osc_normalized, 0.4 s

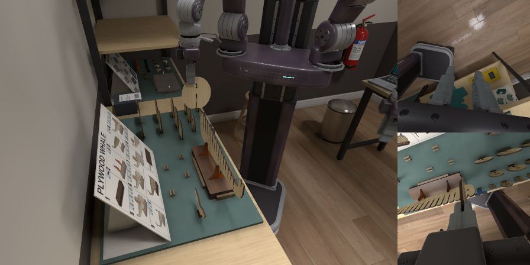R 363 -242 340, 0 -2 -100, -85 -53 1, 4. L 287 399 229, 1 -1 -100, 100 0 1, 32. Base. Camera 1098 110 708, -74 -32 -59, -40 92 -1

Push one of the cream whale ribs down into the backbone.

[0.021, 0.196, -0.048, 0.001, 0.007, 0.158, 1.00, -0.001, 0.003, -0.001, 0.000, 0.000, 0.000, 0.33, 0.000, 0.000, 0.000]
